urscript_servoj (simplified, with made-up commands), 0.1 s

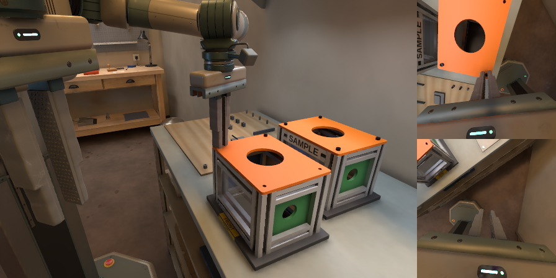R joints 75 57 -69 130 -91 102 -109, 466 -281 273, 0 0 -100, 0 -100 0, 20. L joints 78 28 -87 113 -101 92 57, 527 81 185, 0 0 -100, -45 -89 0, 9. Torso joints 864. Base. Camera 671 -416 422, -30 86 -41, 95 32 -3
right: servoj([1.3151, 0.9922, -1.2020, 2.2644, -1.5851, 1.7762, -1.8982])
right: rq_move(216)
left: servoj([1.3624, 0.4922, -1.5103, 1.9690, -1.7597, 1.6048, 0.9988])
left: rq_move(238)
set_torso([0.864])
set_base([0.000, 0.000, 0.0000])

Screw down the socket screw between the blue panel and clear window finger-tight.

left: servoj([1.3875, 0.4933, -1.5420, 1.9666, -1.7456, 1.5785, 0.4167])
left: rq_move(255)
set_base([0.000, 0.000, -0.0004])
